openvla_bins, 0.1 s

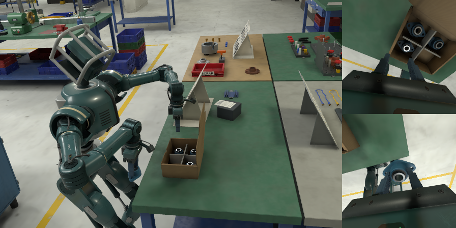R -159 235 1388, -2 88 48, -22 47 -86, 45. L 34 64 1664, 3 88 47, 5 47 -88, 50. Base. Camera 986, -8 -88 -46

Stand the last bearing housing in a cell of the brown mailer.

133 125 134 128 128 128 80 130 122 129 126 119 122 106 128 128 128
